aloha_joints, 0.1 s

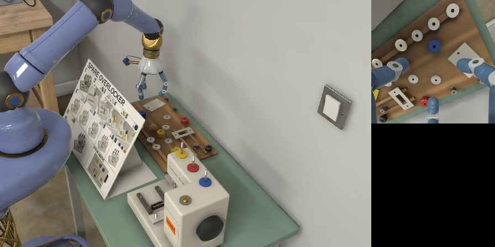R joints 6 53 19 78 -18 58 3, 592 48 125, -10 -2 -99, 97 23 -10, 73, tips 0 -45 147, 38 23 146, -38 22 146. Torso joints 573. Base. Camera -289 -1026 1037, 57 56 -61, 72 -69 4
[0.103, 0.931, 0.323, 1.353, -0.314, 1.014, 0.060, 0.52, 0.000, -0.045, 0.147, 0.038, 0.023, 0.146, -0.038, 0.022, 0.146, 0.573, 0.000, 0.000, 0.000]

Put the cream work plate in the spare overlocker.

[0.029, 1.061, 0.289, 1.201, -0.295, 1.017, 0.170, 0.52, 0.000, -0.045, 0.147, 0.038, 0.022, 0.146, -0.039, 0.022, 0.147, 0.573, 0.000, 0.000, 0.000]
